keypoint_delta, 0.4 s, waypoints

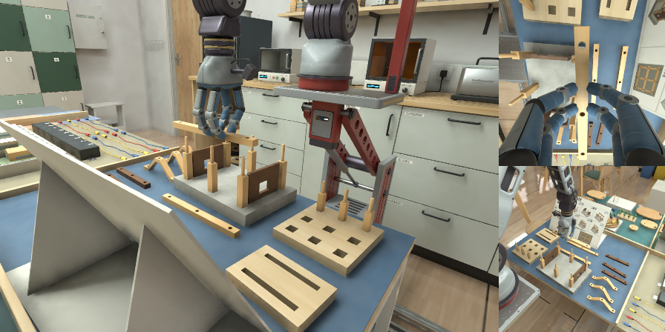R -58 154 606, 0 100 0, -62 0 -78, 11, tips 19 -13 146, 18 15 145, -18 14 146, -18 -13 146. Base. Camera 356, 1 36 93, 100 -3 0

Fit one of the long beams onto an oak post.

R589513628496501492508501511t500524487i500465479m500463478r500536478
